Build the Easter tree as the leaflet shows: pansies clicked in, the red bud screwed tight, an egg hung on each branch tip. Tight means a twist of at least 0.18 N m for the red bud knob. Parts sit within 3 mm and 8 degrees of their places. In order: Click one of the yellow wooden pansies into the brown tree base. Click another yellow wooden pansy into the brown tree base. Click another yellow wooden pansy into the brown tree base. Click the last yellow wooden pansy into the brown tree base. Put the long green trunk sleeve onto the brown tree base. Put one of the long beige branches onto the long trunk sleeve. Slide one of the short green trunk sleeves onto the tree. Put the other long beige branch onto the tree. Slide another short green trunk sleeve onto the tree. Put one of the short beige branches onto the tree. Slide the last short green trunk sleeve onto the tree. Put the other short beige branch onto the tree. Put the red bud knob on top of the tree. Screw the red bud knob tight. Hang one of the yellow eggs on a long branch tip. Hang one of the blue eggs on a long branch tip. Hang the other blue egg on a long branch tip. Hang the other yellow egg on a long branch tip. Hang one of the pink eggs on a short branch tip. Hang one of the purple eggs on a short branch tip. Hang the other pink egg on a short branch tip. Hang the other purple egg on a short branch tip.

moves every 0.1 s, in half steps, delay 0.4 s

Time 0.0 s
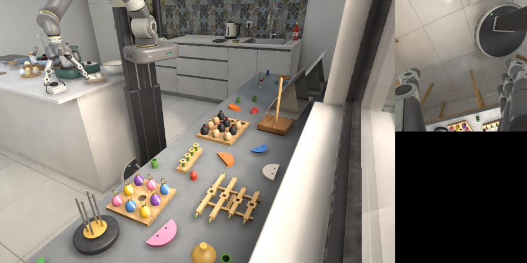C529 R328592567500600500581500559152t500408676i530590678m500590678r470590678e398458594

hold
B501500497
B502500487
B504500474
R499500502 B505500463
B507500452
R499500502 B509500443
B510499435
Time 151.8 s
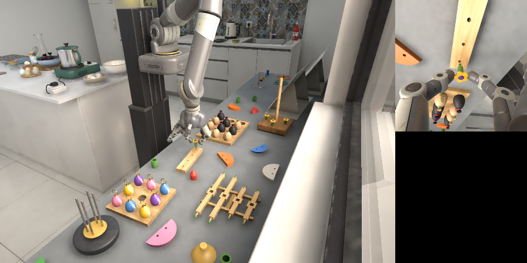C529 R490650498503596526404496529024t500475676i530616663m500522678r470615664e512492512

R501462502502508503500
R505452504501512504500
R513444508501518504500
R533450521502524503500
R551460532501530502500
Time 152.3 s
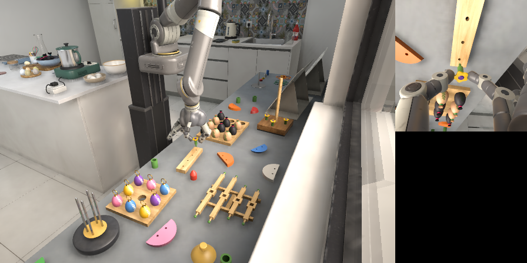C529 R490645498504596527405495532024t500475676i530616663m500522678r470615664e512488515

R564472540501534502500
R572480544501534502500
R572486547500534500500
R572486547502536499500
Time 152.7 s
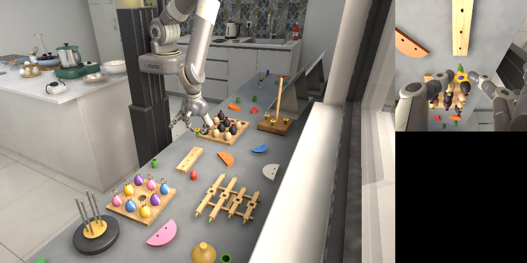C529 R496634501505596526412492546024t500475676i530616663m500522678r470615664e513479526

R570486545502536499500
R571486542499534498500
R565486544499534498500
R559488546502534499500
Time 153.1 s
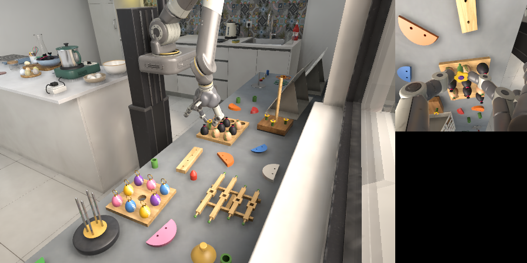C529 R511630511511596524428491568024t500475676i530616663m500522678r470615664e514473536

R553490545502534499500
R549494543500534500500
R545496541500534500500
R541500542500534497500
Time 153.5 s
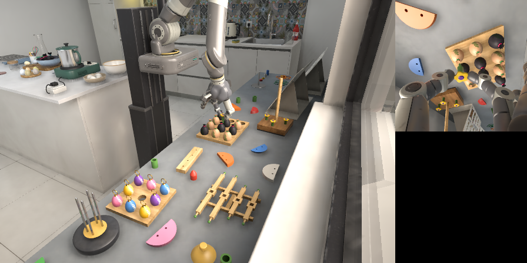C529 R527627520518596520449492586024t500475676i530616663m500522678r470615664e515468546

R538500542500536497500
R536500543500536500500
R536500543500534500500
R535500541500534500500
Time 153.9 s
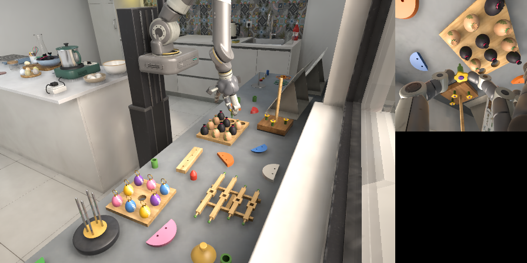C529 R538626530522596515473491596024t500475676i530616663m500522678r470615664e514466552

R532502541500534500500
R531502542499534498500
R530504545499534498500
R532504543500534500500
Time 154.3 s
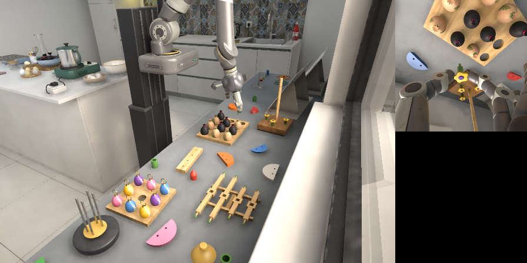C529 R547626540526596507504492600024t500475676i530616663m500522678r470615664e515464558

R532504541500534500500
R532504541500534500500
R534504542500534500500
R534504542500534500500
